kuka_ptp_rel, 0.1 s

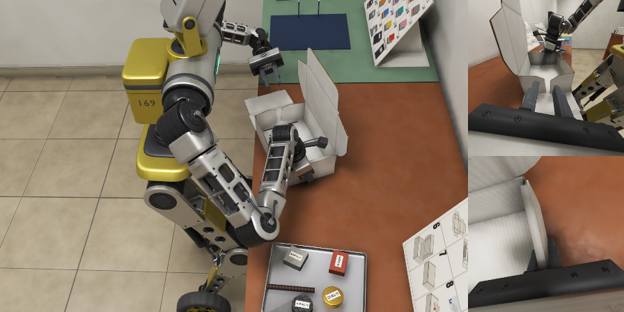R joints 41 33 -77 121 -151 86 -120, 356 -62 23, 34 13 -93, 34 -94 0, 9. L joints -47 46 23 110 134 -73 61, 243 265 105, 27 -94 -19, -94 -22 -26, 28. Torso joints 388. Base. Camera 298 -1066 1221, -11 67 -74, 99 8 -7

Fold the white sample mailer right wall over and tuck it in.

R: PTP_REL {A1 -0.30, A2 0.55, A3 0.15, A4 0.43, A5 -0.52, A6 0.04, A7 0.90}
R: GRIP(6.7)
L: PTP_REL {A1 1.72, A2 1.20, A3 -0.10, A4 -1.22, A5 -0.45, A6 -1.59, A7 -1.82}
L: GRIP(24.6)
